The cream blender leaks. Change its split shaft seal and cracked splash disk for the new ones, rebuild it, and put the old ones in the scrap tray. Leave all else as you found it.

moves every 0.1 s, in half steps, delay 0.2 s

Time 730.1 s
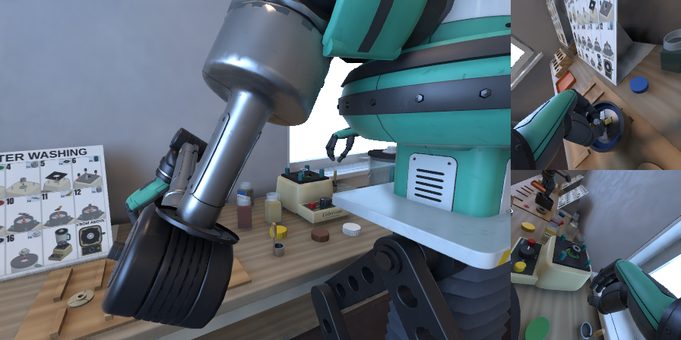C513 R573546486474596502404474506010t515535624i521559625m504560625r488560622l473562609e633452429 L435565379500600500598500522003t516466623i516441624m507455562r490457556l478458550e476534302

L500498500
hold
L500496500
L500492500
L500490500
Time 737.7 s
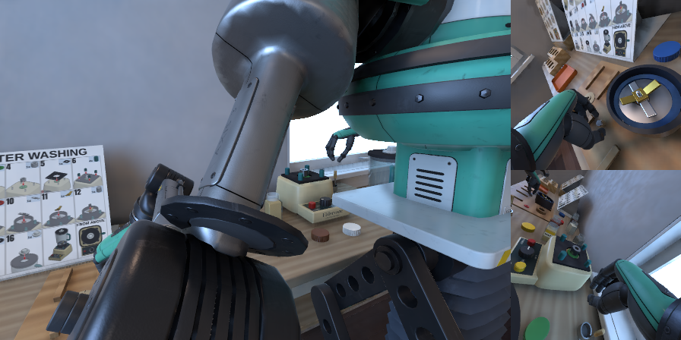C513 R573546486474596502404474506010t515535624i521559625m504560625r488560622l473562609e633452429 L433576355500600500600500507014t515474624i515433625m507456569r490459561l479460556e486526275

L503444517r500500502l500500502
L504450522r500500502e475502519
L505464535500504500500m500499501r500500502l500500501
L503478548500508500500
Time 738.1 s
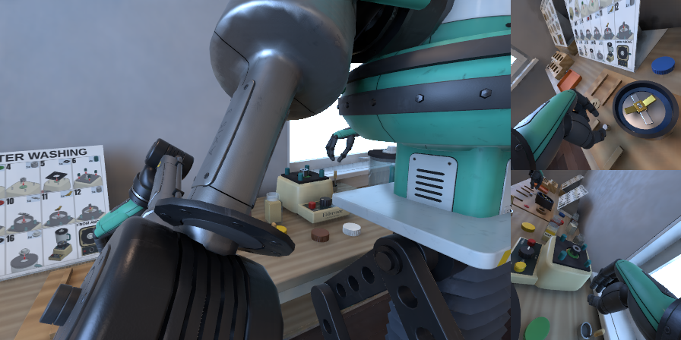C513 R573546486474596502404474506010t515535624i521559625m504560625r488560622l473562609e633452429 L434565359500600500600500507014t515474625i515432626m507458573r490459564l478460558e483526278

L503488556500510500500r500501502l501501501
L505492557500510500500
L505496557500508500500
L505500557
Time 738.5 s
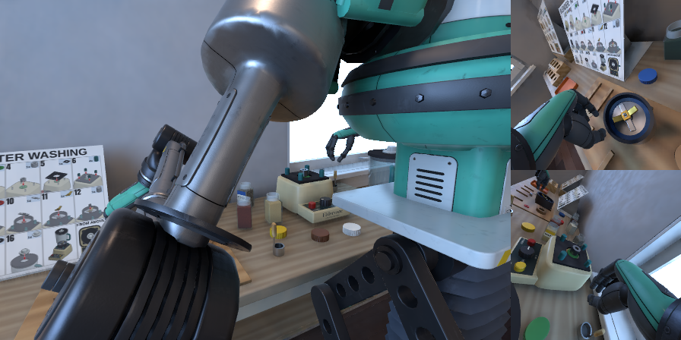C513 R573546486474596502404474506010t515535624i521559625m504560625r488560622l473562609e633452429 L435562369500600500600500501014t515474625i515432626m507457574r490460566l479461560e477528286

L503510548500502500500
L502518536
L502520518
L502516508e498500503
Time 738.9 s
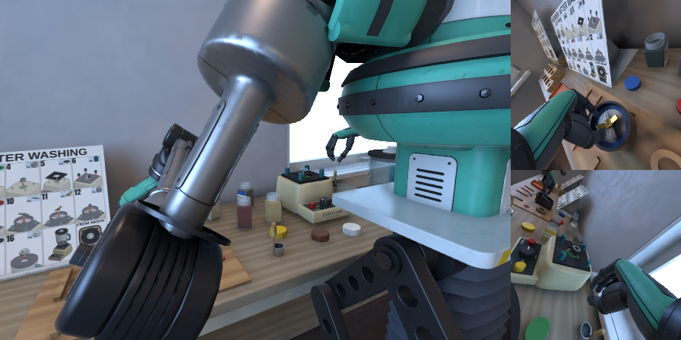C513 R573546486474596502404474506010t515535624i521559625m504560625r488560622l473562609e633452429 L435564379500600500600500499014t515474625i515432626m507457574r490460566l479461560e474531295

L500510500
hold
hold
hold
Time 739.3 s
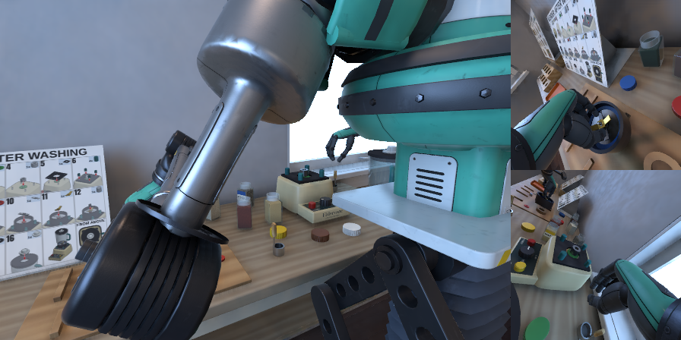C513 R573546486474596502404474506010t515535624i521559625m504560625r488560622l473562609e633452429 L435566380500600500600500499014t515474625i515432626m507457574r490460566l479461560e474531295

Lt500501500
hold
L501502498
hold
L501504498
hold
L500504500
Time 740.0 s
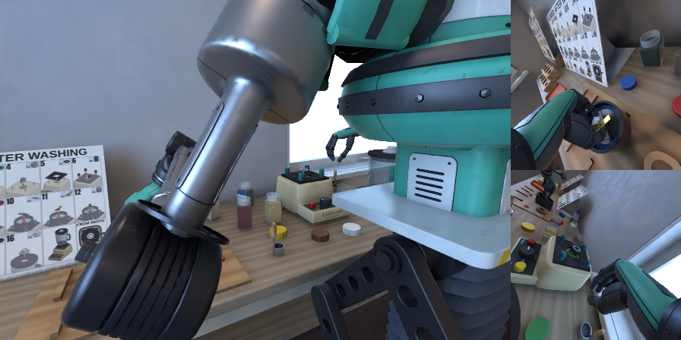C513 R573546486474596502404474506010t515535624i521559625m504560625r488560622l473562609e633452429 L435567379500600500600500499015t515475625i515432626m507457574r490460566l479461560e474531295

L498504499
L498504499
L500504500
L500504500
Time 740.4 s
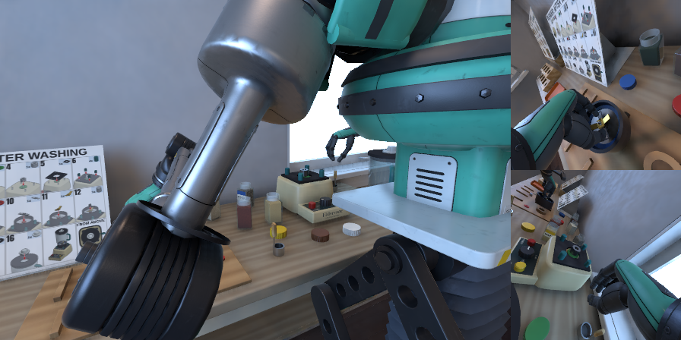C513 R573546486474596502404474506010t515535624i521559625m504560625r488560622l473562609e633452429 L435568379500600500600500499015t515475625i515432626m507457574r490460566l479461560e475531295

L500504500
L501504498
L502504501
L500500500
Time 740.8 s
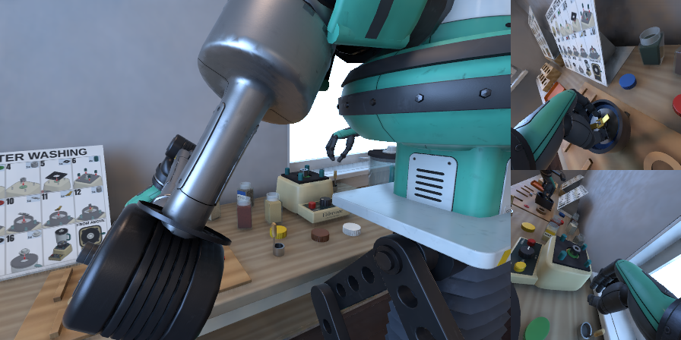C513 R573546486474596502404474506010t515535624i521559625m504560625r488560622l473562609e633452429 L435568379500600500600500499015t515475625i515432626m507457574r490460566l479461560e475531295

Li500500499
hold
hold
hold
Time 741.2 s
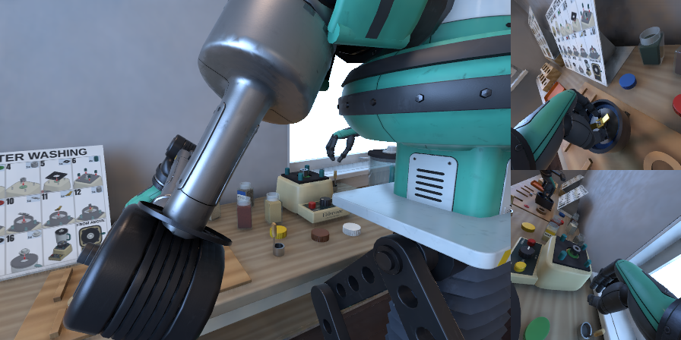C513 R573546486474596502404474506010t515535624i521559625m504560625r488560622l473562609e633452429 L435568379500600500600500499015t515475625i515432625m507457574r490460566l479461560e475531295

hold
Lt500494500i500503501
hold
Lt500494500i500504500
Lt500495500i500507500
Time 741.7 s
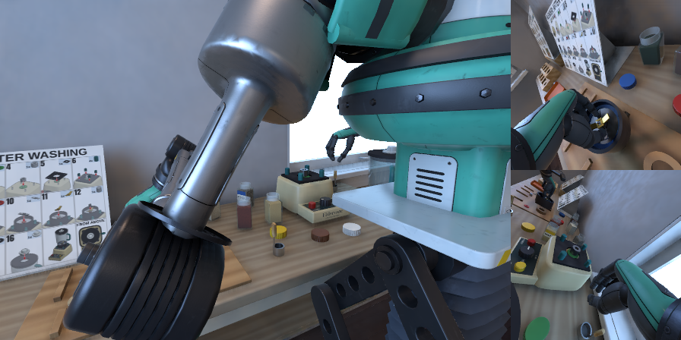C513 R573546486474596502404474506010t515535624i521559625m504560625r488560622l473562609e633452429 L435568379500600500600500499011t515471625i515434626m507457574r490460566l479461560e475531295

Lt500500499
L500502500i501506500
L500502500t500497499
Lt501491499i501506498m499500499r500500499l500499499
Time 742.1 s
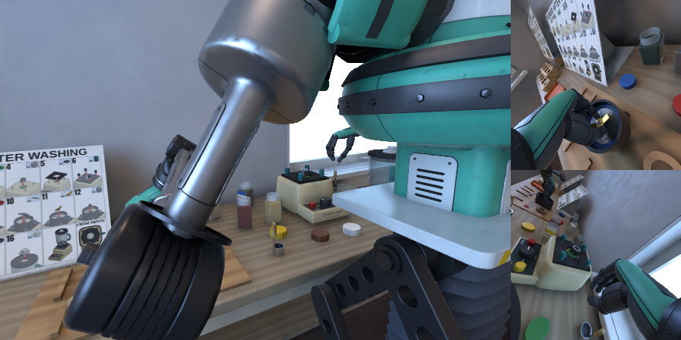C513 R573546486474596502404474506010t515535624i521559625m504560625r488560622l473562609e633452429 L435568379500600500600500499007t515470624i516440626m507457574r490460566l479461560e475531295

Lt501486497i501510496m500500497r500500497l500500497
hold
L500500500m500500497r500500497l501500497
Lt502489497m500500497r500500497
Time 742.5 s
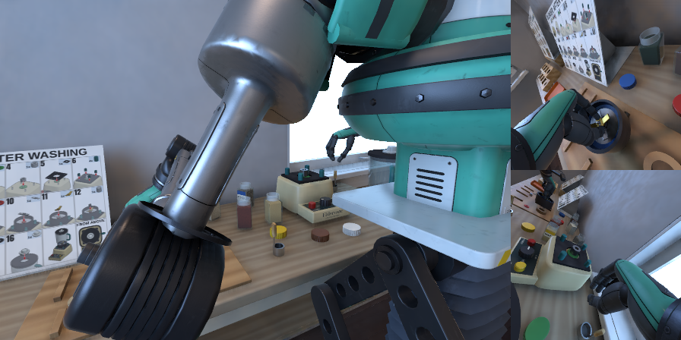C513 R573546486474596502404474506010t515535624i521559625m504560625r488560622l473562609e633452429 L435568379500600500600500499004t515468624i516440626m507457571r490460564l479461557e475531295

Lm500500497r500500497l501499498
Lm500500497r500500497l500500498
L500498500
L500496500t501489497m500500497r500499497l500500498
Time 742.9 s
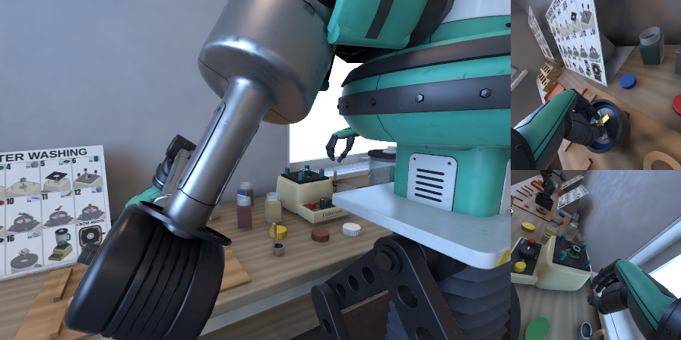C513 R573546486474596502404474506010t515535624i521559625m504560625r488560622l473562609e633452429 L435568379500600500600500499004t515468624i516440626m507456568r490460560l480460554e475531295

L500492500
L500490500m500500497l500499498
L500492500t500495498i501506498m500499498r499499499l500499499
L500490500t500493498i501507498
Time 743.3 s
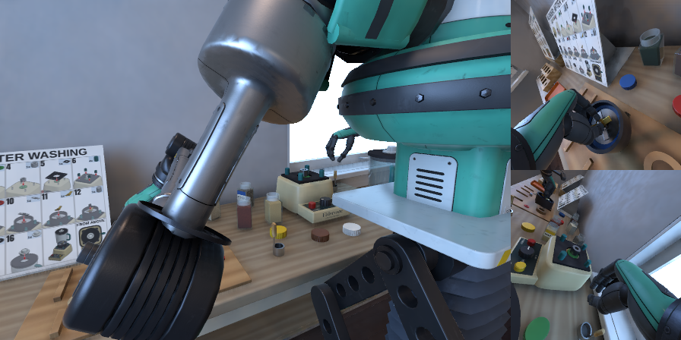C513 R573546486474596502404474506010t515535624i521559625m504560625r488560622l473562609e633452429 L435567379500600500600500499000t515464624i516443625m507456564r490459557l479460552e475531295

L500490500t501493498r499499499l500499500
L500488500t501492498r500499499l500499499
L500488500i501507498m500500499
L500490500r500499499
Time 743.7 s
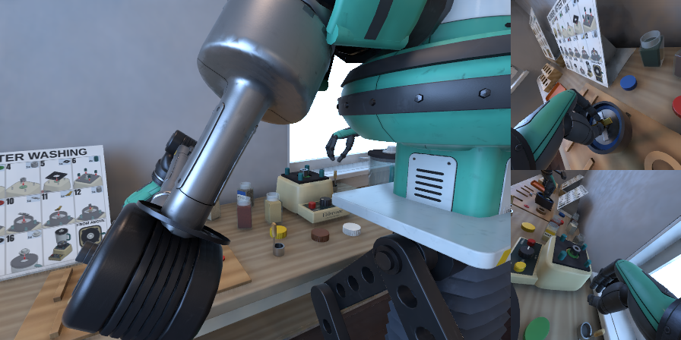C513 R573546486474596502404474506010t515535624i521559625m504560625r488560622l473562609e633452429 L435565379500600500600500499000t515464624i516444625m507455563r490458557l478459551e474531295

L500490500
L501490498t502491497i501508497
Lt501492498
L501500498
